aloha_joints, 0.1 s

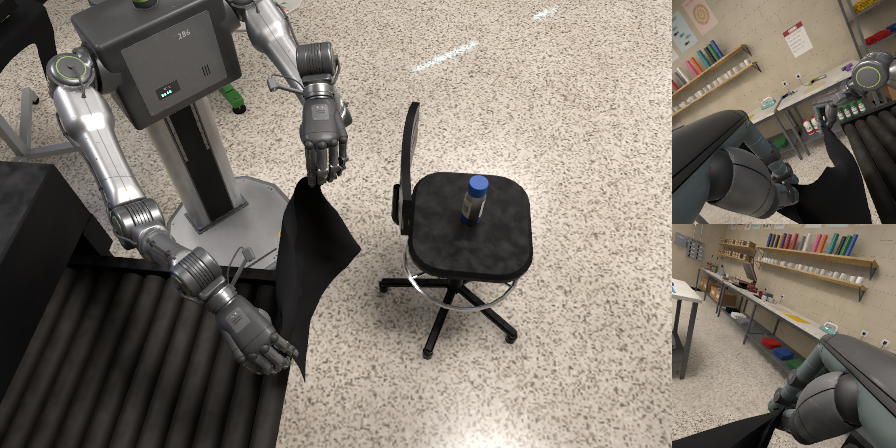R joints 65 19 56 21 -59 18, 981 -223 1121, 38 26 -89, 92 -11 37, 0, tips 14 48 148, 26 58 149, 5 58 149, -15 58 145, -33 59 130. L joints 66 9 101 30 -100 12, 750 29 1262, 28 -29 -92, -82 43 -38, 0, tips 17 -47 149, 25 -61 150, 5 -57 150, -15 -57 145, -33 -60 130. Torso joints 748. Camera 1396 -335 2145, -48 30 -82, 61 79 -7
[1.148, 0.149, 1.754, 0.519, -1.740, 0.213, 0.00, 0.017, -0.047, 0.149, 0.025, -0.061, 0.150, 0.005, -0.057, 0.150, -0.015, -0.057, 0.145, -0.033, -0.060, 0.130, 1.130, 0.329, 0.982, 0.370, -1.024, 0.320, 0.00, 0.014, 0.048, 0.148, 0.026, 0.058, 0.149, 0.005, 0.058, 0.149, -0.015, 0.058, 0.145, -0.033, 0.059, 0.130, 0.748]

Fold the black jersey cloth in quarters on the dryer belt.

[1.217, 0.247, 1.699, 0.653, -1.686, 0.223, 0.00, 0.019, -0.066, 0.143, 0.024, -0.051, 0.146, 0.005, -0.052, 0.147, -0.015, -0.057, 0.145, -0.032, -0.060, 0.130, 1.065, 0.304, 1.138, 0.451, -1.100, 0.478, 0.00, 0.019, 0.065, 0.142, 0.024, 0.050, 0.146, 0.005, 0.054, 0.148, -0.015, 0.058, 0.145, -0.033, 0.059, 0.130, 0.748]
